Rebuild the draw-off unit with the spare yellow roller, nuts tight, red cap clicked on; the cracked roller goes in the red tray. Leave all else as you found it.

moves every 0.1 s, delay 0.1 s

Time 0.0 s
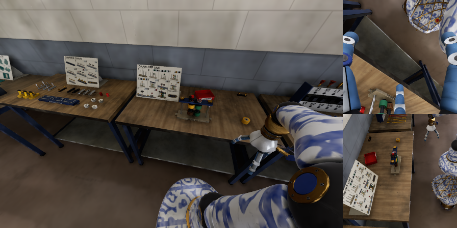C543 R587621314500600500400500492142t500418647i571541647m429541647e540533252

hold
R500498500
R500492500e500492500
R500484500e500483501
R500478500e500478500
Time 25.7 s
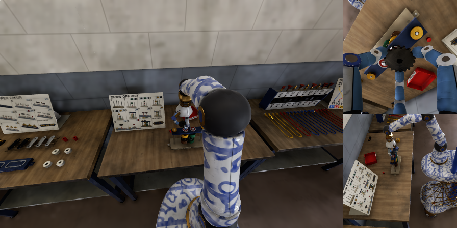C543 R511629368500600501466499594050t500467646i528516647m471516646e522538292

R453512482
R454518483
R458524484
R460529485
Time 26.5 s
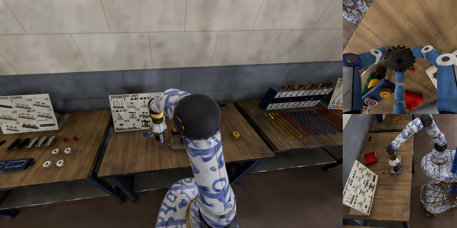C543 R476650355501600500466500594050t500467646i528516647m471516646e508543296

R483534493
R491532497
R498531499
R500532500
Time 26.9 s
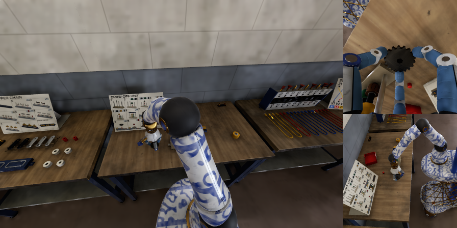C543 R470665352501600500466500594050t500467646i528516647m471516646e501548301

R500532500
R500531500
R501526500
R501522499
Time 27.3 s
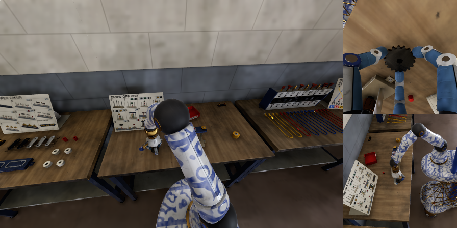C543 R470679352500600500466500594050t500467646i528516647m471516646e497555307

R500515499
R500509500
R501504500
hold
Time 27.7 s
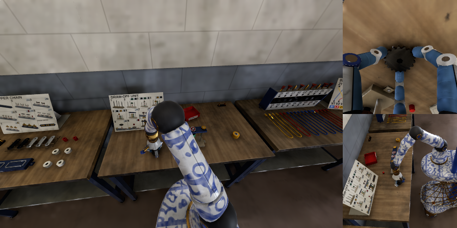C543 R470685352500600500466500594050t500467646i528516647m471516646e495557310

hold
R500501500t500505499i494497499m506497499
Rt500501500i499500500m501500500
Rt500499500i501500500m499500500
R500500500t500498500i501501500m499501500
R500498500t500498500i502501500m498501500
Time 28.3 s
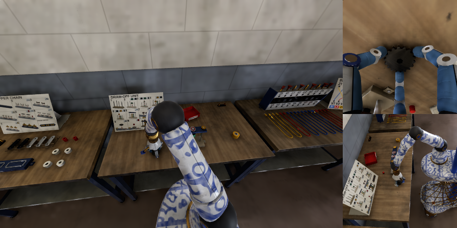C543 R470685352500600501466499594054t500465647i530517647m469517647e495557310

R500495500t500497500i502501500m498501500
R500489500t500492500i507504500m493504500
R500481500t500493500m494504500
R500469500
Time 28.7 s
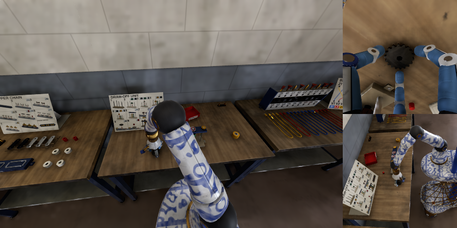C543 R470680352500600501466499594065t500459647i535520647m465520647e497555307

R500459500
R501455500500501500500
R504456500499505500500
R512458503499517500500
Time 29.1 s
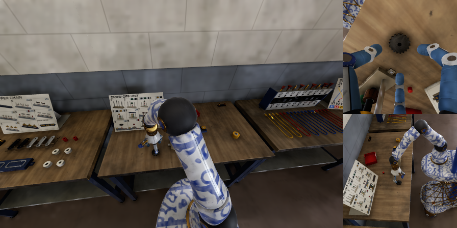C543 R470662352500600501468499595070t500457647i537521647m463521647e503546299

R521461507500529500500
R527467508499537499500
R530472508499541499500
R531473509499543499500
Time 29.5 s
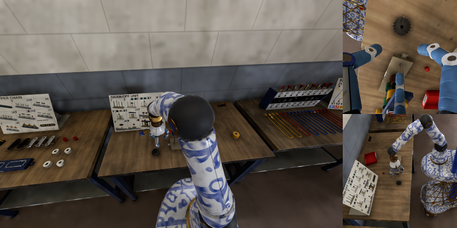C543 R481648355500600500518500598070t500457647i537521647m463521647e510541293

R531473509500543500500
R532474510500543500500
R533477509499542499500
R535480510499542499500
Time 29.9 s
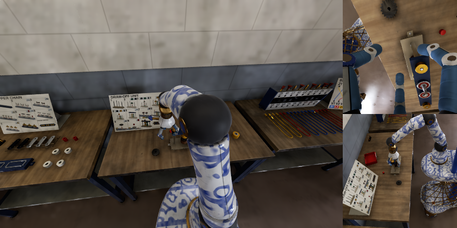C543 R494637359500600500573500569070t500457647i537521647m463521647e515538289

R537483511500543499500
R538487511500543499500
R538491511500542499500
R539496511500542499500e499502506
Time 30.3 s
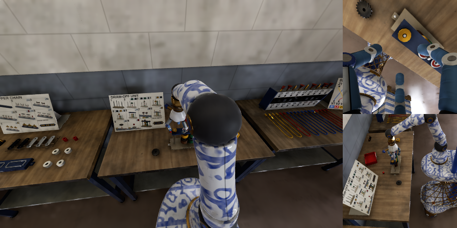C543 R510631364500600500599500513070t500457647i537521647m463521647e518537289

R541499511500543500500
R540500511500543500500
R540500512500542499500
R540501512500542499500
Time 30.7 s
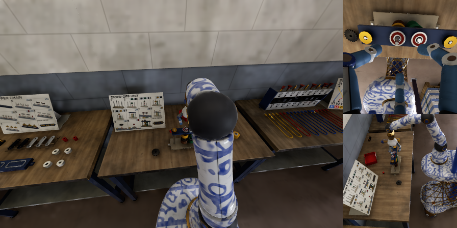C543 R527631369500600500587500451070t500457647i537521647m463521647e517539294

R540504512500542500500
R540507511500542500500
R537510510500541499500
R532514509500535499500
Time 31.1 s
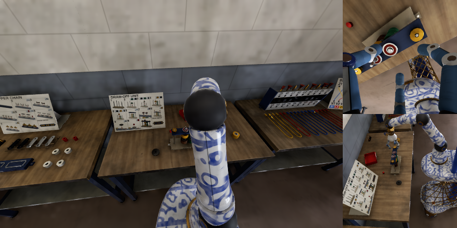C543 R544634373500600499543500410070t500457647i537521647m463521647e517544302

R525517507500528500500
R515517505500516500500
R507515502501507499500
R502509500
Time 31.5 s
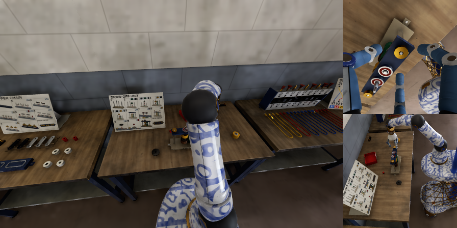C543 R551641376500600499516499401070t500457647i537521647m463521647e516548309

hold
hold
hold
R499502500500504500500t500506500i495497500m505497500
R500505500500510500500t500511500i490494500m510494500
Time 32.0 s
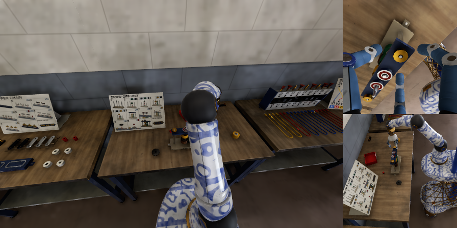C543 R551641376500600500516500401070t500457647i537521647m463521647e516548309

R500507500499515500500t500512500i490494500m511494500
R500508500500517500500t500503499i496497499m504498499
R500507500500515500500t500507498i491495497m509495497
R500505500500511500500t500501500i499499500m501499500
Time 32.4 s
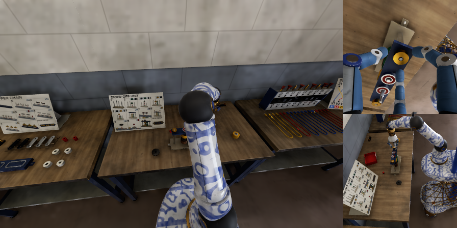C543 R551645375500600500494500400049t500467646i528516646m472516646e514550311

Rt500505499i495497499m505497499
Rt500499501i501501501m499501501
Rt500501500i498499500m502499500
Rt500499501i502501501m499501501
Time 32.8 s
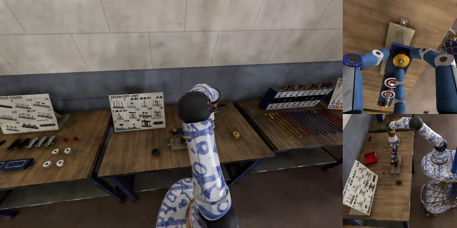C543 R551645376500600500488500401042t500470646i525514646m475514646e514550312

Rt500501501i499499501m501499501
Rt500504501i497498501m503498501
Rt500505500i496498500
Rt500506500i495497500m505497500
Rt500506500i495497500m505497500
Rt500505500i495497500m505497500
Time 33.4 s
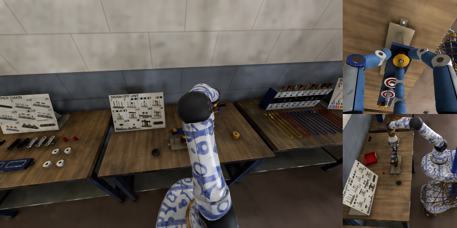C543 R551645376500600500488500401032t500476647i521512647m479512647e514550312

Rt500506500i499500500m505497500
Rt500506499i500500499m505497499
Rt500501500i497498499m502499499
Rt500505497i489494496m508495496
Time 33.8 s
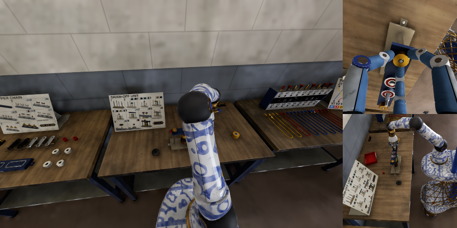C543 R551645376500600500488500401026t500480647i520511647m483510647e514550312

Rt500509495i484491493m513492493
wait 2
R500500500500497500500t500509496m513493493
R500500500500492500500i485492493m514493493
R500499500500485500500t500510496i485491493
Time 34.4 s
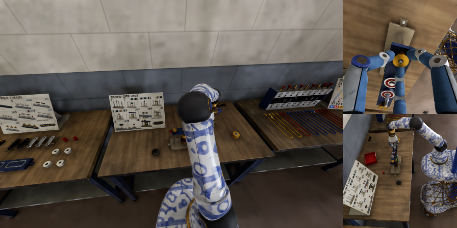C543 R551646376500600499491499400024t500481646i518511647m483509647e514550312

R500499500500477500500
R500500500501464500500
R500500500501453501500
R500499500500447500500t500510495i485490492m516493492
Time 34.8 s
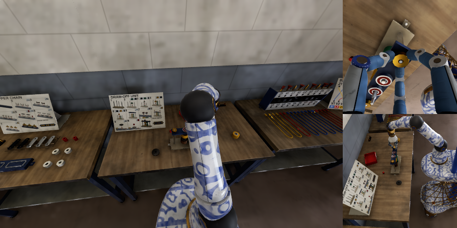C543 R551646376500600500532500405024t500481646i518511647m483509647e518548310

R500499501500446500500t500512495i483489491m517492491
R500499501500446500500t500512494m518491490
R501499501501446500500
R501499501501446500500m519492491
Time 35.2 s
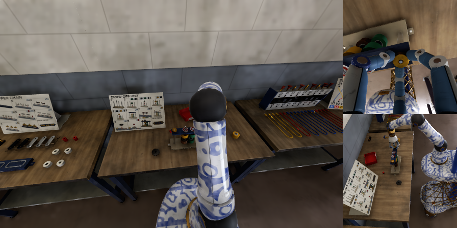C543 R551646376501600499590499456023t500482646i518511647m482509647e524546309

R500499501500446500500
R500500501500447500500
R500499501500446501500
R500499501500446501500
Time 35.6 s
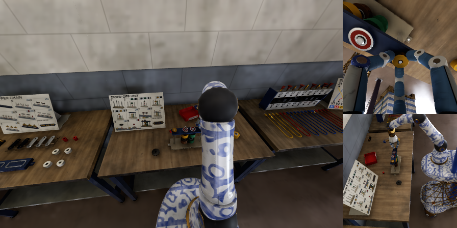C543 R551645375501600500594499534023t500481646i517511647m482509647e529545307

R500500501500446500500
R500499501501446500500i485488491m520493490
R500499502500446501500
R500499502500447501500
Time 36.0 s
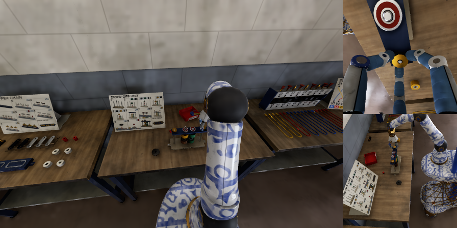C543 R551645375501600500542499591023t500481646i517510647m482509647e533544306

R500499501500447500500
R499499501501445500500t500514494i484491492m519494491
R499500501500445500500
R499499501500447500500
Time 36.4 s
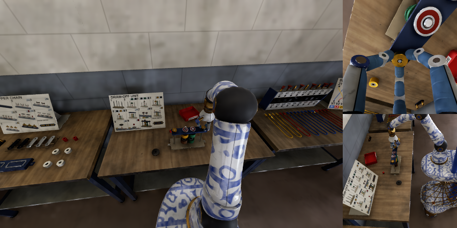C543 R551645376500600501465499594023t500480646i518509647m483509646e537543305

R499499501500446501500
R499500500500446501500
R499500500500447500500
R499499500500446500500
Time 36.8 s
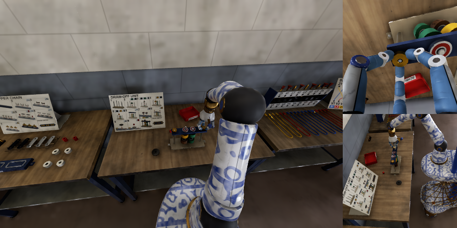C543 R551645376500600500409500541023t500480646i519509647m484509646e542543304

R499499500500445500500i482491491m517492491e506500499
R500500500500446500500
R500500500500446500500
R500499500500446500500
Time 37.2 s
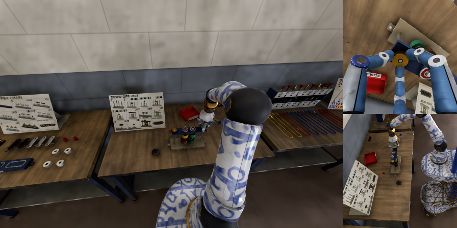C543 R551645376500600500407500463023t500481646i519509647m484509646e545544304

R500499500500450500500
R500500500500468500500
R500500500501487501500
hold
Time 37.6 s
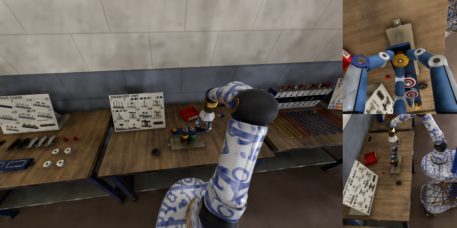C543 R551645376500600499442499419023t500481646i518510647m483510647e548544304

R500499500500500500500
hold
hold
R500500500500502500500t500510496i486492493m513493494
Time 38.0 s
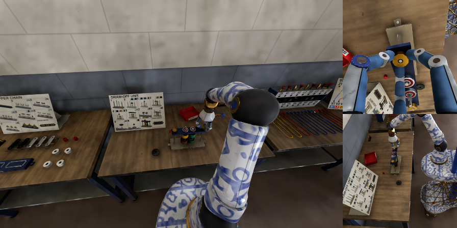C543 R551645376500600499442499418023t500481646i518510647m483510647e548544304

R500500500500504500500t500503499i495497498m505498498
R501499499500507500500t500499500i500501500m499500500
R501500499500512500500t500499500i501501500m499501500
R501500499500528500500t500498500i501501500m499501500
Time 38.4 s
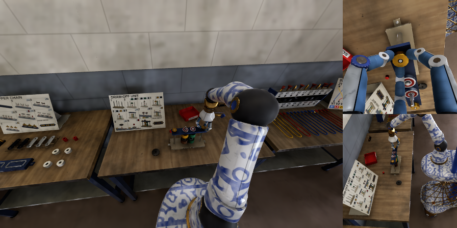C543 R551645375500600500436499423026t500479647i520510647m482511647e547544304

R500500499500544500500t500498500i502502500m499501500
R500500499500552500500t500495499i505503499m495502499
R500500500500554500500t500494499m493502499
R500500500500554500500t500495500m495502500
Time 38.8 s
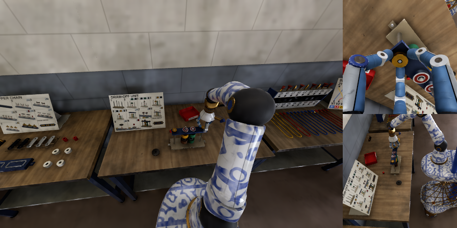C543 R552645375500600500403500476033t500476646i522512647m479513647e544543304

R500500500500554500500
R500500500499555500500i500501500
R500500500499554500500
R500500500500554500500
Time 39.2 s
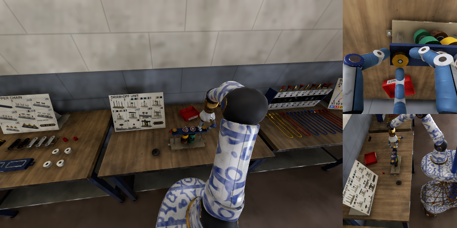C543 R552645375500600500416500554040t500472647i524514646m475514647e540543305

R500499500500553500500
R500499500500554500500
R500500500500554500500
R500500500500554500500
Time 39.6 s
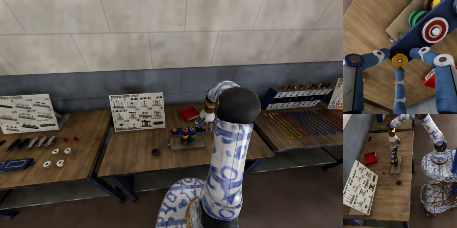C543 R552645375500600501479499598040t500472647i524514646m475514647e536543305

R500500500500554500500
R500500500499554500500
R500500500499553500500e487502503
R500500500500554500500
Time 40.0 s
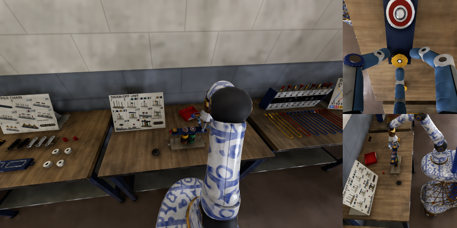C543 R552645375500600500555500583040t500472647i524514646m475514647e531544306

R500500500500554500500
R500500500500555500500
R500500500500554500500
R500500500500554500500
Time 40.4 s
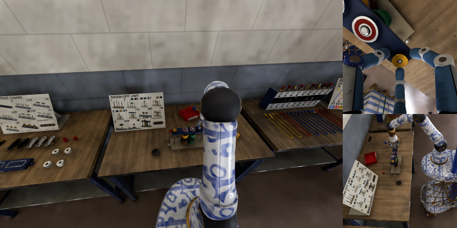C543 R551645375500600500598500519040t500472647i524514646m475514647e527545307

R500500500500554500500
R500500500499555500500
R500500500499554500500
R500499500500554499500
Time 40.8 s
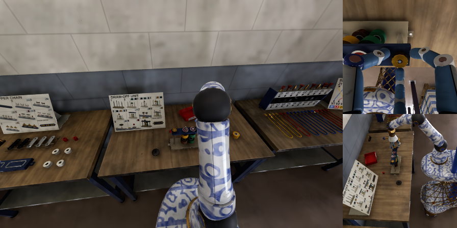C543 R552645375500600499582500443040t500472647i524514646m475514647e522547309

R499500500500555499500
R499500500500554500500e482508505
R500500500499550500500
R500500500499532500500
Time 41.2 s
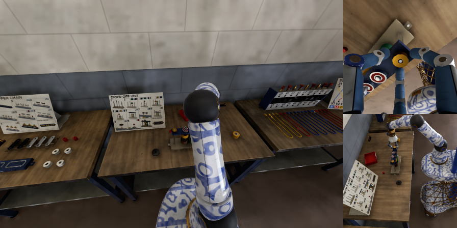C543 R551645375500600500517500401040t500472647i524514646m475514647e515549311

R500500500500512500500
hold
hold
R500500500500499500500t500503500i498499500m503498499
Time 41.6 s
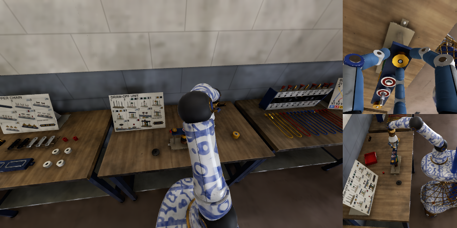C543 R551645375500600500497500400040t500472647i524514646m475514647e514550311

R500500500500498500500t500505500i496498500m505497499
R500499500500495500500t500505500m505497500
R500499500500493500500t500505500i496498500m504498500
R500500500500489500500t500504500i496498500m504498500
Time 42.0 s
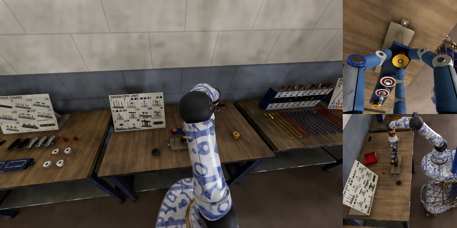C543 R551645375500600500503500400032t500477647i521512646m480512647e515550311

R500500499500483500500t500501500i499499500m501499500
R500500499500469500500t500511495i486492493m514492493
R501500500500455500500t500520489i475485484m525486484
R501499500500448500500t500526485i469481477m532483477
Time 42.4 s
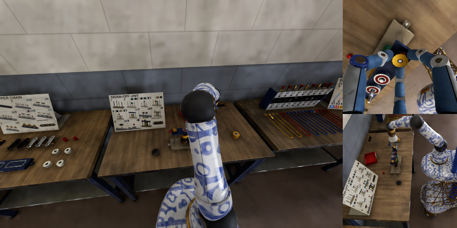C543 R551645375500600499537499407025t500480646i518512646m483509646e518548310

R500499500501446500500t500527484i469479475m533483475
R500498500501447500500t500530481i466477471m538481469
R500498500500446500500i466476470
R500498500500446500500i467476471
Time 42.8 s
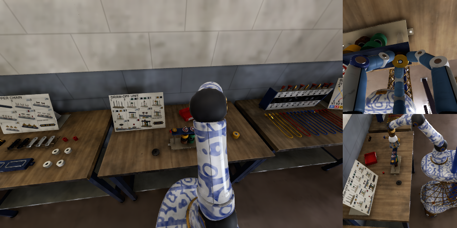C543 R551645375501600500592499460022t500481645i516512645m483508645e524546308

R500498500501446500500t500529482m537482470
R500498500501447501500i468477472
R500498500500447500500
R500498500500447500500t500528482i468477473m536483471
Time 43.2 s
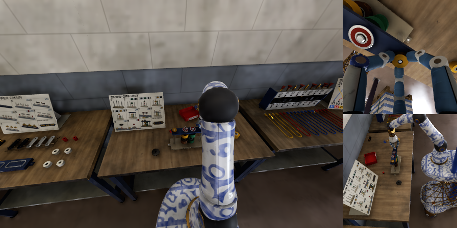C543 R551645375500600500593500537022t500481645i516512645m483508645e529544307

R500498500500447500500
R500498500500447500500
R500498500500446500500
R500498500500447501500t500529482i468476472m537483471
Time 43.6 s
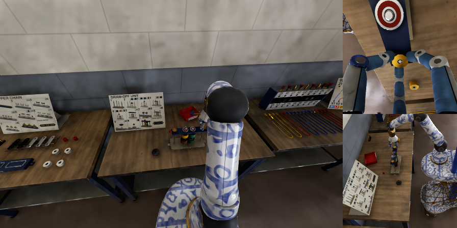C543 R551645375501600500540499592022t500481645i516511645m483508645e533544306

R500498500500446501500
R500498500500446500500
R500498500500446500500
R500498500500446500500
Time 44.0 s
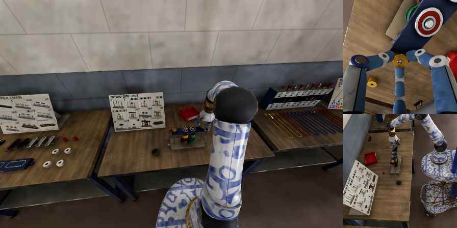C543 R552645375500600500463500593022t500481645i517510645m484509645e537543305

R500498500500446500500
R499498499500447500500
R500498499500446501500
R500498499500447501500t500528483i468477473m535482472
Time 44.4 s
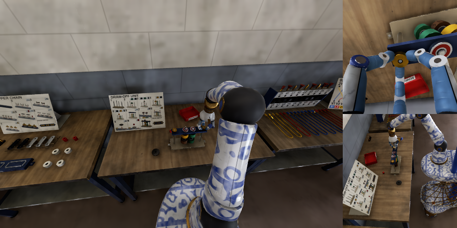C543 R551645375500600500408500539022t500481645i517510645m484509645e541543304

R500498499500447500500
R500498499500447500500
R500498499500447500500
R500498499500447500500
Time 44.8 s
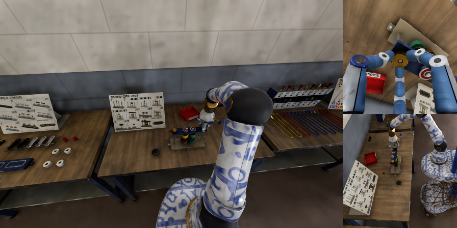C543 R551645375500600500407499462022t500481645i517510645m484509645e545544304

R501498499501451500500
R501498499500468500500
R501498499500488500500
hold
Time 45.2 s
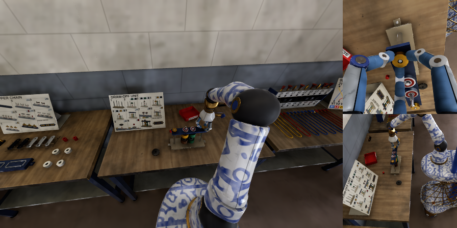C543 R551645375500600499443499418022t500481645i517510645m484509645e548544304

hold
R501499499500503500500t500522488i474482482m528486481
R501498499500505500500t500508496i490493495m510495495
R501498499500507500500t500499500i500500501m499500500
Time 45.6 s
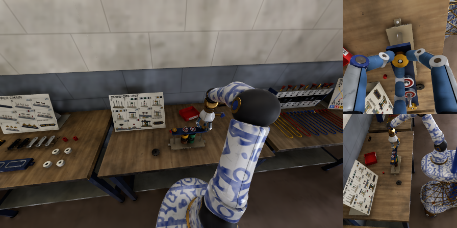C543 R551645375500600500442500419022t500481645i517510645m484509645e548544303

R501499499500512500500t500499500i501501500m499500500
R501499499500529500500t500499500m499501500
R500500500500545500500t500498499i502501499m499500499
R500500500500553500500t500496500i504502500m496502500
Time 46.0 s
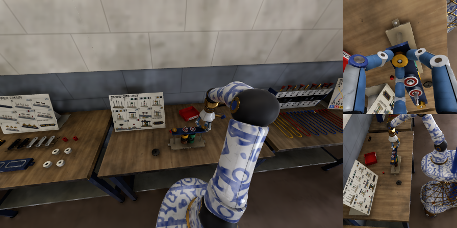C543 R551645375500600500420500440028t500478646i519511646m481512646e546544303

R500500500500554500500t500494500i505503500m495502500
R500500500499554500500t500495501i504502501
R500500500499554500500
R500500500500554500500t500499501
